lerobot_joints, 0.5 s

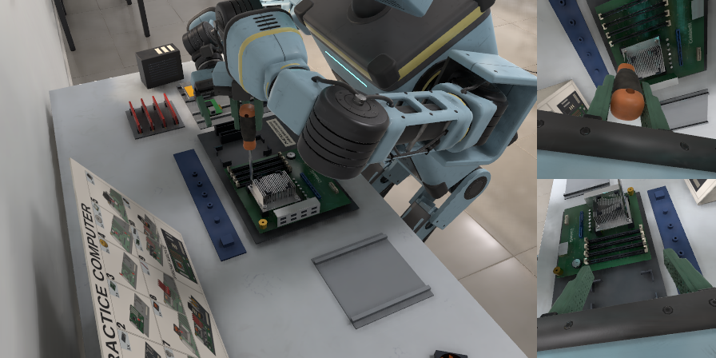R joints 79 65 -49 129 -69 57 -40, 397 -137 130, 0 82 -57, 100 1 0, 90. L joints 138 18 -84 107 110 -97 -31, 406 25 215, -1 2 -100, -85 52 2, 32. Torso joints 353. Base. Camera 659 735 732, -29 -69 -66, -92 40 -2
{"right_j1.pos": 79.2, "right_j2.pos": 64.8, "right_j3.pos": -48.7, "right_j4.pos": 129.0, "right_j5.pos": -68.7, "right_j6.pos": 56.7, "right_j7.pos": -40.4, "right_grip.pos": 82, "left_j1.pos": 137.8, "left_j2.pos": 18.0, "left_j3.pos": -83.8, "left_j4.pos": 106.9, "left_j5.pos": 109.5, "left_j6.pos": -97.0, "left_j7.pos": -30.7, "left_grip.pos": 29, "t1.pos": 352.8, "forward.pos": 0.0, "left.pos": 0.0, "turn_left.pos": 0.0}

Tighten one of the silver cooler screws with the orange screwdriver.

{"right_j1.pos": 79.3, "right_j2.pos": 64.9, "right_j3.pos": -48.7, "right_j4.pos": 129.0, "right_j5.pos": -68.7, "right_j6.pos": 56.7, "right_j7.pos": -40.3, "right_grip.pos": 82, "left_j1.pos": 143.0, "left_j2.pos": 18.8, "left_j3.pos": -89.2, "left_j4.pos": 107.3, "left_j5.pos": 113.1, "left_j6.pos": -91.4, "left_j7.pos": 16.8, "left_grip.pos": 0, "t1.pos": 352.1, "forward.pos": -0.2, "left.pos": 0.0, "turn_left.pos": 0.0}
